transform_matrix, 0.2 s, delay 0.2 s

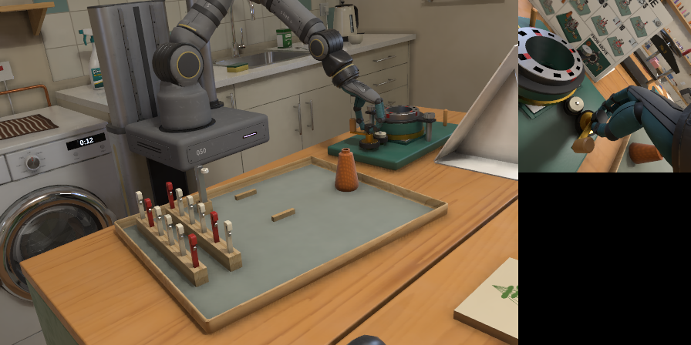R 452 251 942, -3 1 -100, 99 13 -3, 18, tips 14 25 104, 18 57 105, 3 54 105. Base. Camera 1102 -629 1264, -72 59 -36, 66 75 -9
matrix: -0.127 0.991 -0.032 0.452 0.992 0.128 0.007 0.251 0.011 -0.031 -0.999 0.942; gripper: 0.018; thumb: 0.014 0.025 0.104; index: 0.018 0.057 0.105; middle: 0.003 0.054 0.105
base: 0.000 0.000 0.000

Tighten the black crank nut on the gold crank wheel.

matrix: 0.723 0.691 -0.002 0.453 0.691 -0.723 0.005 0.254 0.002 -0.005 -1.000 0.945; gripper: 0.003; thumb: 0.014 0.036 0.101; index: 0.017 0.046 0.102; middle: 0.003 0.049 0.103
